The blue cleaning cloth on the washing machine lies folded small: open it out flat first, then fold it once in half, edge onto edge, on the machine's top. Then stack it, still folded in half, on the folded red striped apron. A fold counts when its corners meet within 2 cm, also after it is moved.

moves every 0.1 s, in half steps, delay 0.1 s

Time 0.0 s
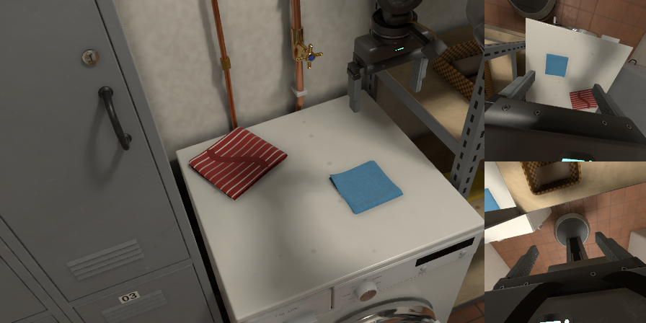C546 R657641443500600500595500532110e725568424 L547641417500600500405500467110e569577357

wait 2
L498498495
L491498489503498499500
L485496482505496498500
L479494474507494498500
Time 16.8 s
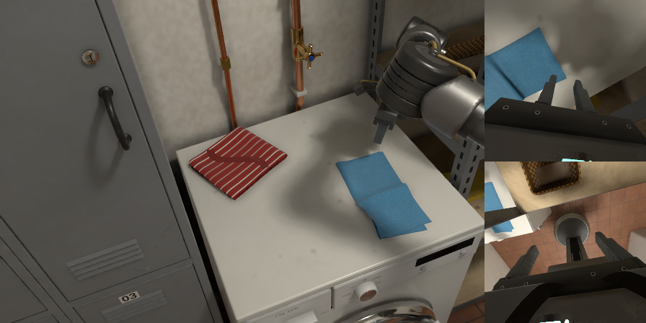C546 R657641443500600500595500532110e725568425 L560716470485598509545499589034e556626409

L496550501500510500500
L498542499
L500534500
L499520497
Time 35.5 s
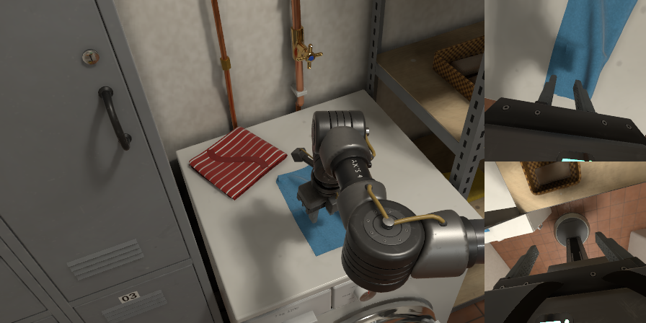C546 R657641443500600500595500532110e725568425 L517717412492598516591501542033e530645342

L500520506501500498500
L498542512501500496500
L498550512501500496500
L497544508
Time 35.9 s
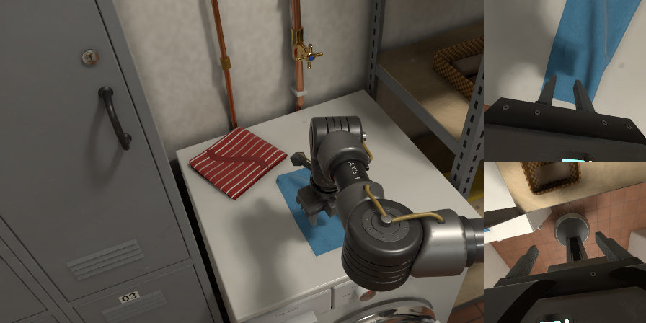C546 R657641443500600500595500532110e725568425 L517722413493598516590499543033e530645343

L501538504
L502532501
L506520502
L508508503501500498492
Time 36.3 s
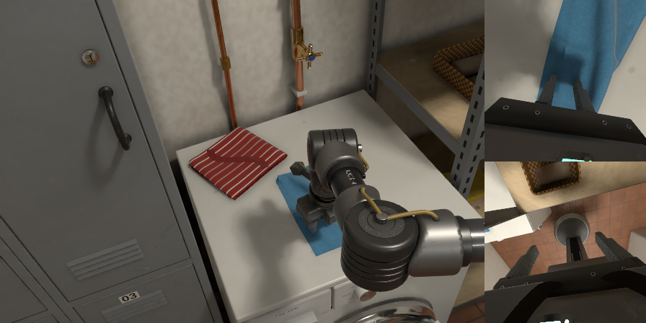C546 R657641443500600500595500532110e725568425 L517729414494598516591499542033e530648345

L509500505
L509500505500500500490
L509500503
L509500503500500500490
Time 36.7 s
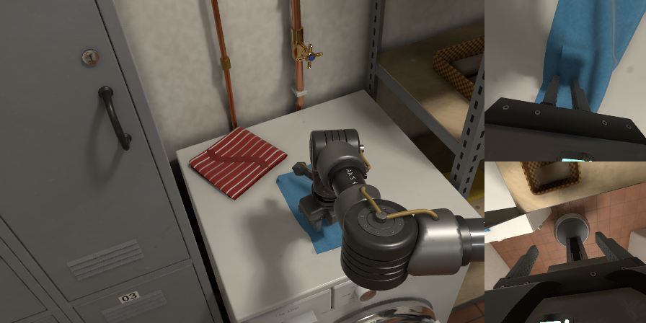C546 R657641443500600500595500532110e725568425 L518730415494598516591498542023e530648345

L509500503500500500490
L507500504500500500493
L505500504500500500493
hold
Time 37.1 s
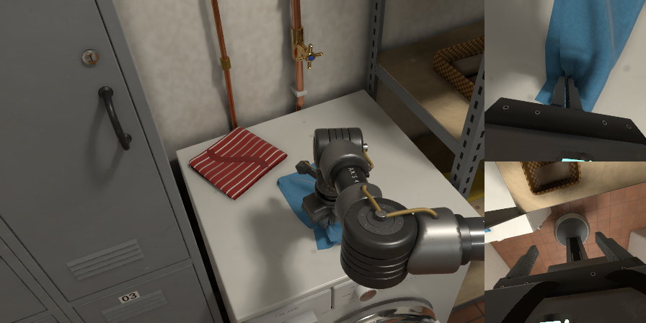C546 R657641443500600500595500532110e725568425 L520730416494598516591498542004e530648346

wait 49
L500498500
L499484497
L497470497
L498474499
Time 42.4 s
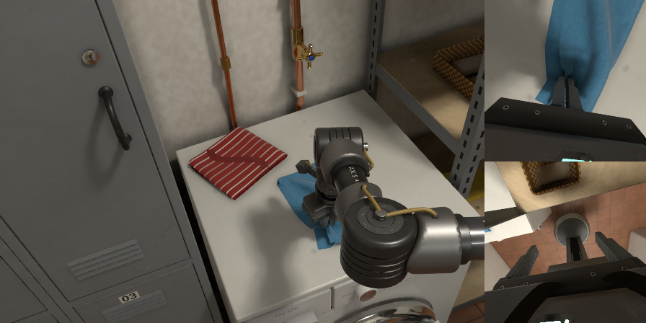C546 R657641443500600500595500532110e725568425 L520729416494598516591498543004e530647346

L500488500
hold
hold
L500508500501500498500
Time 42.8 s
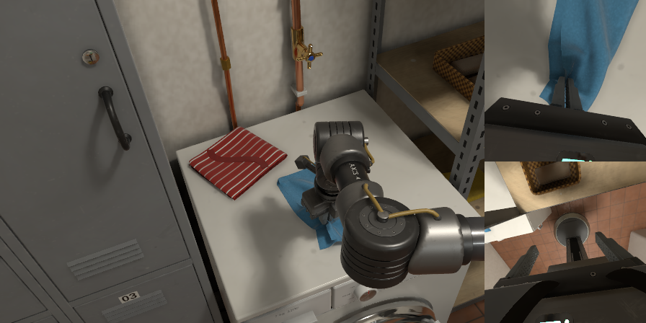C546 R657641443500600500595500532110e725568425 L520725415494598516591498543004e530647345

L502516501501500496500
L502522501502500494500
L500520500504500495508
L496514499503500499500
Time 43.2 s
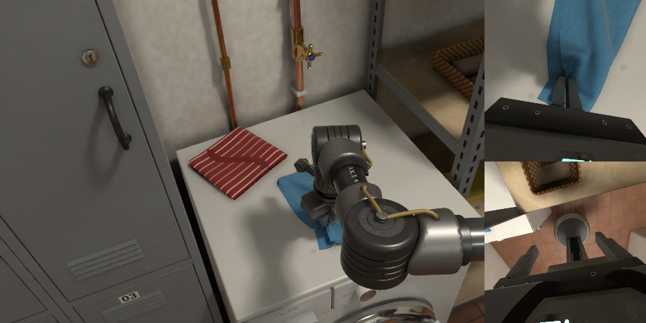C546 R657641443500600500595500532110e725568425 L520728416496598517590496542004e530648345

L495506496499500502516
L493502496
L491502495499500504508
L489502496
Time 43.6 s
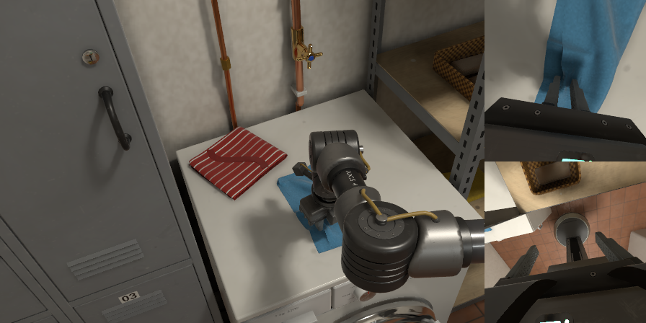C546 R658641443500600500595500532110e725568425 L519730415496598518590496542020e530648345

L489502496499500502508
L491502495
L493502496
L495502496
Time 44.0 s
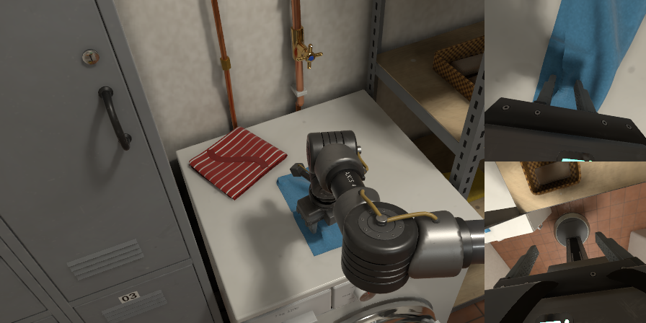C546 R657641443500600500595500532110e725568425 L517730414495598517591497542036e530648344

L494502498499500502500
hold
L500500500
L500488500499500502503e501488503
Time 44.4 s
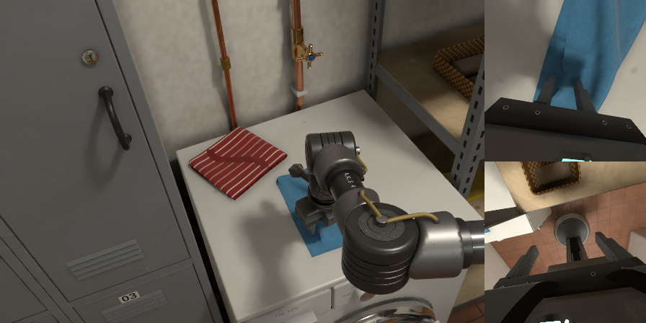C546 R657641443500600500595500532110e725568425 L516730414494598517591498542036e530648344

L500478500499500504500
L502480501
hold
L500498500
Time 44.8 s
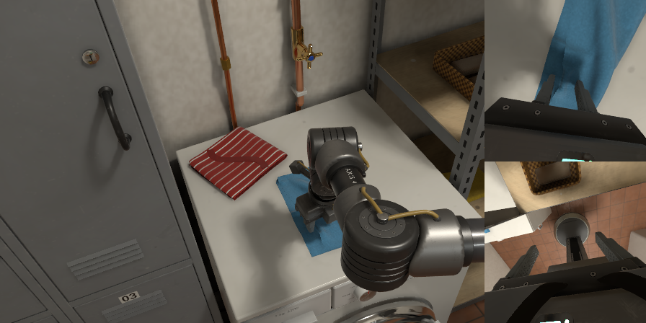C546 R657641443500600500595500532110e725568425 L516727414493598516591500542039e530647344

hold
hold
hold
hold
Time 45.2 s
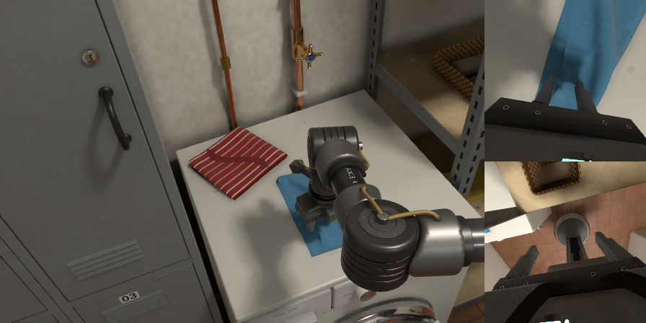C546 R657641443500600500595500532110e725568425 L516727414492598516591500542039e530647344

L506498483497510503500
L510500465495518509495
L510510465497518509500
L508518477498510506500
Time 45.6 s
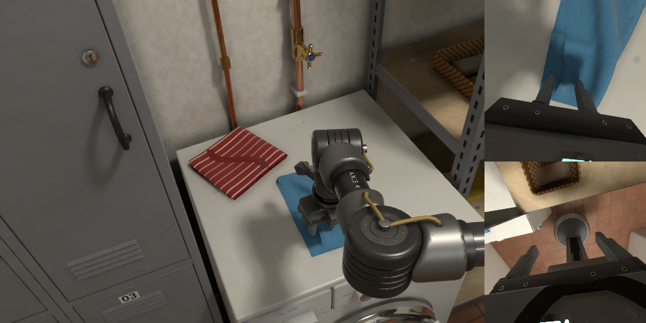C546 R657641444500600500595500532110e725568425 L517727411491598515593503537039e530647342

L507516492
L508508501499502502491
L509500505499502504500
L509498503498500506490
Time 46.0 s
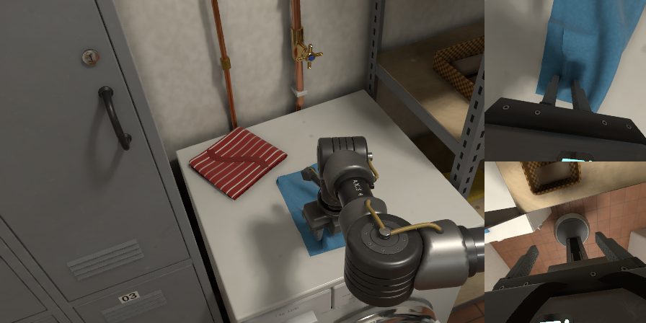C546 R657641443500600500595500532110e725568425 L518729408488598515595506532025e530649339

L509500503497500508490
L509500503497500509492
L509500503496500511492
L508500503496500511492
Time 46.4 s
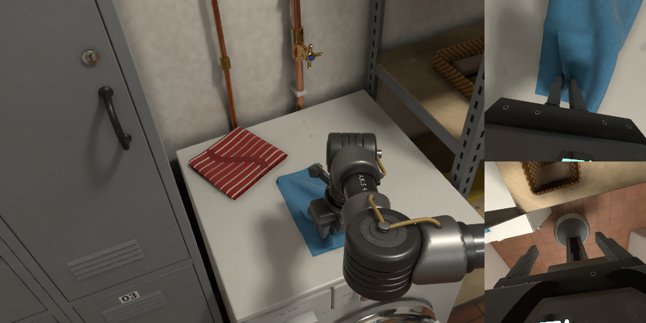C546 R657641443500600500595500532110e725568425 L520729409483598513594512532009e530648341

L506500502497500509495
L504500501498500506500
hold
L500498500501500498500
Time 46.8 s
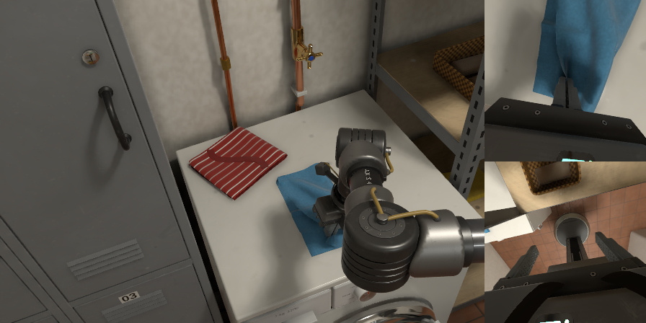C546 R657641443500600500595500532110e725568425 L521729409477597511593518532002e530647344

L498484499504500489500
L496472499507500479500
L498474499506500481500
hold
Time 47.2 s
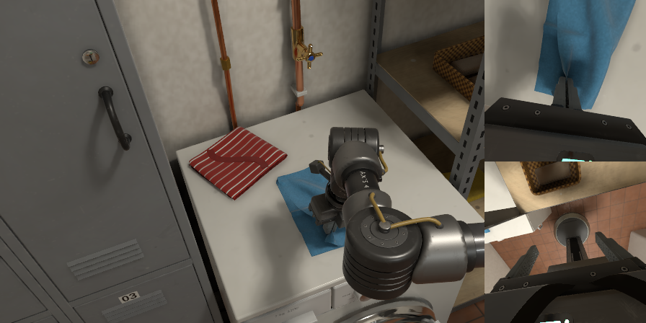C546 R657641443500600500595500532110e725568425 L521726409486598514594509532002e530647341

hold
L500500500
hold
hold
